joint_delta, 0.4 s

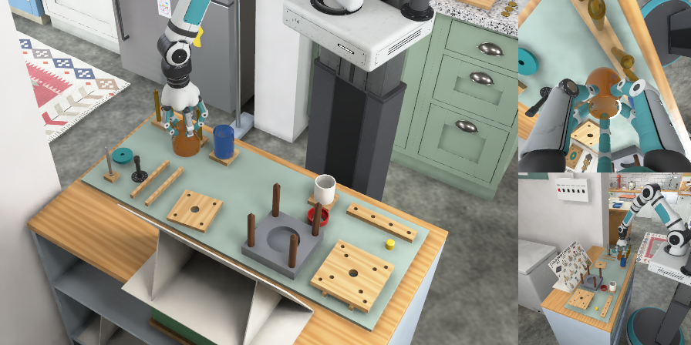R joints 14 41 110 5 30 -123, 536 -107 115, -1 5 -100, -25 97 5, 42, tips 0 -28 146, 27 -9 146, 17 24 146, -18 25 146, -28 -9 146. Torso joints 878. Base. Camera 1360 1018 1333, -50 -50 -71, -72 69 2

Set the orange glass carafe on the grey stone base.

R501424514492563508486t500514494i484505492m488484491r511484492l518506491 B500500500
